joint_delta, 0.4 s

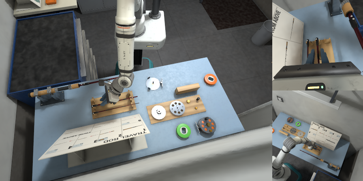R joints 3 37 116 -84 37 -29, 589 -163 72, 27 -62 -74, -96 -24 -15, 20. Torso joints 555. Base. Camera 870 23 866, -41 0 -91, -1 100 1

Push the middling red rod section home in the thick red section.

R515523489468491518500 B500500500
